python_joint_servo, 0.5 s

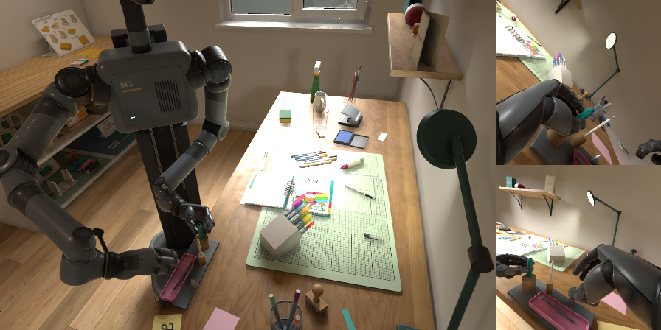R joints 45 50 -55 82 134 -53 -54, 538 -59 132, -30 51 -80, 39 83 39, 24, tips 17 27 124, 25 67 125, 6 67 125, -13 40 66. L joints -19 3 -53 97 77 79 7, 410 53 85, 100 -10 0, -10 -100 -1, 7, tips 16 -34 123, 25 -58 124, 6 -58 124, -14 -43 56. Torso joints 690. Base. Camera 1155 15 863, -78 22 -59, 30 95 -5
right.servo_j([0.792, 0.868, -0.968, 1.427, 2.343, -0.927, -0.950])
right.gripper.move(0.024)
right.move_thumb(0.017, 0.027, 0.124)
right.move_index(0.025, 0.067, 0.125)
right.move_middle(0.006, 0.067, 0.125)
right.move_ring(-0.013, 0.040, 0.066)
left.servo_j([-0.330, 0.057, -0.924, 1.691, 1.337, 1.387, 0.120])
left.gripper.move(0.007)
left.move_thumb(0.016, -0.034, 0.123)
left.move_index(0.025, -0.058, 0.124)
left.move_middle(0.006, -0.058, 0.124)
left.move_ring(-0.014, -0.043, 0.056)
torso.move(0.690)
base.move(0.000, 0.000, 0.000)

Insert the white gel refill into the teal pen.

right.servo_j([1.077, 1.130, -1.406, 1.917, 1.911, -0.323, -0.176])
right.move_thumb(0.017, 0.026, 0.124)
left.servo_j([-0.331, 0.056, -0.925, 1.691, 1.338, 1.387, 0.120])
left.gripper.move(0.000)
left.move_thumb(0.020, -0.059, 0.113)
left.move_index(0.024, -0.049, 0.120)
left.move_middle(0.006, -0.041, 0.114)
left.move_ring(-0.013, -0.043, 0.056)
